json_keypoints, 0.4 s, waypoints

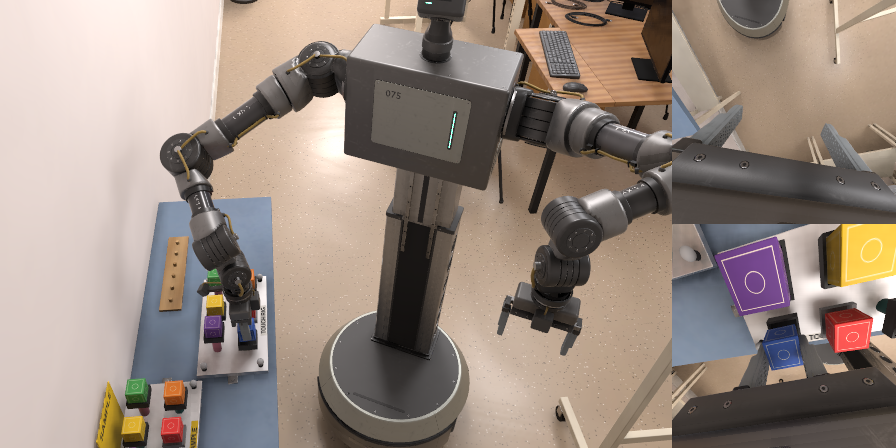R 487 -284 93, 3 9 -100, -88 -47 -7, 39. L 465 352 371, 0 0 -100, 0 100 0, 110. Base. Camera 1271 253 1359, -67 -26 -70, -38 93 2
{"right": {"points": [483.6, -295.5, 212.9, 513.2, -270.6, 95.5, 461.3, -298.3, 91.3]}, "left": {"points": [465.0, 351.5, 491.1, 464.9, 416.5, 371.1, 465.0, 286.5, 371.1]}, "base": [0.0, 0.0, 0.000]}

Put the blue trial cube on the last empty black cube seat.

{"right": {"points": [482.4, -295.8, 205.7, 494.8, -280.2, 86.9, 477.1, -289.6, 85.5]}, "left": {"points": [464.6, 351.4, 491.3, 464.6, 416.4, 371.3, 464.6, 286.4, 371.3]}, "base": [0.0, -0.1, 0.000]}
